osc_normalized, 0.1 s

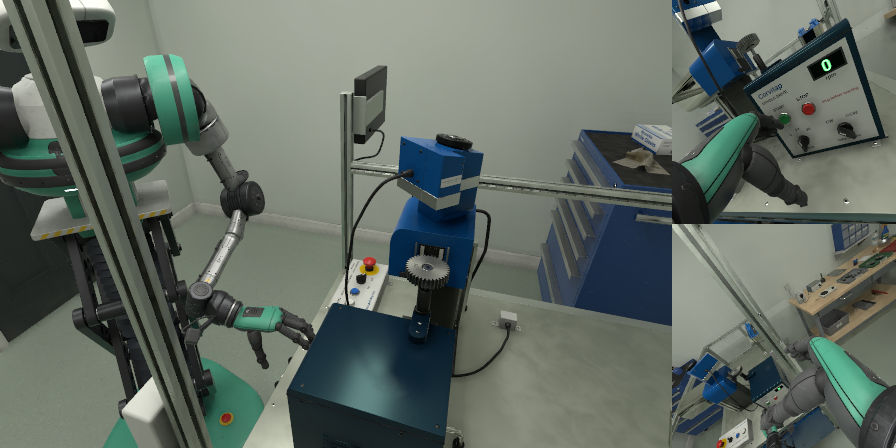R 439 -37 1373, -11 88 -47, 99 8 -7, 96, tips 15 -12 123, 21 106 124, 4 106 125, -13 107 122, -28 104 102. L 413 297 848, 35 35 -87, -38 -79 -48, 96, tips 15 12 123, 21 -105 124, 4 -107 125, -12 -107 121, -28 -105 102. Camera 963 162 1491, -79 37 -50, 43 90 -2

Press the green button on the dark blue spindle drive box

[0.000, 0.000, 0.000, 0.000, 0.000, 0.000, -1.00, 0.000, 0.000, 0.000, 0.000, 0.000, 0.000, 0.000, 0.000, 0.000, 0.000, 0.000, 0.000, 0.000, 0.000, 0.000, 0.000, 0.000, 0.000, 0.000, 0.000, 0.000, -1.00, 0.000, 0.000, 0.000, 0.000, 0.000, 0.000, 0.000, 0.000, 0.000, 0.000, 0.000, 0.000, 0.000, 0.000, 0.000]
